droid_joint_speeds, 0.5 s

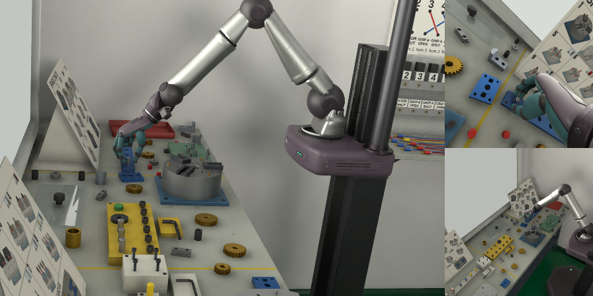R joints 8 46 -3 95 67 8 -74, 642 -68 39, 0 0 -100, 100 0 0, 18, tips 15 30 125, 24 64 126, 6 63 125, -10 40 66, -21 39 59. Torso joints 705. Base. Camera 830 1627 631, -26 -92 -30, -97 23 11

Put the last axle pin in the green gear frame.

[0.01, 0.00, 0.00, 0.00, 0.00, 0.00, 0.00, 0.95, 0.000, 0.016, -0.002, 0.000, -0.016, 0.000, 0.000, -0.013, 0.000, 0.000, 0.000, 0.000, 0.000, 0.000, 0.000, 0.000, 0.000, 0.000, 0.000]
